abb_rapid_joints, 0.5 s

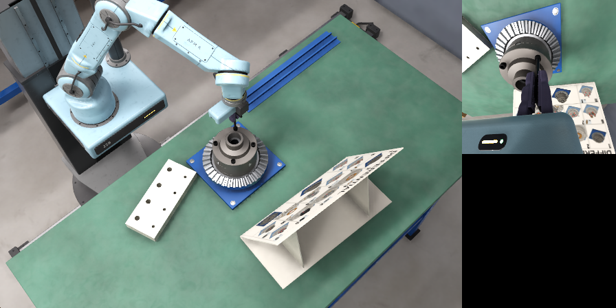R joints -35 27 -10 91 -154 -74 -137, 520 240 188, 0 0 -100, -1 100 0, 5. Torso joints 490. Base. Camera 1176 -290 1453, -39 30 -87, 66 75 -4
MoveAbsJ [-34.6,26.7,-10.3,91.4,-154.0,-73.6,-137.1], vmax, fine, tool0;
g_MoveTo 5.4;
Set_torso [489.8];
Set_base [0.0,0.0,0.0];

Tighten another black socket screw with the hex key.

MoveAbsJ [-38.3,27.4,-15.5,91.4,-151.6,-73.4,-115.1], vmax, fine, tool0;
g_MoveTo 0.0;
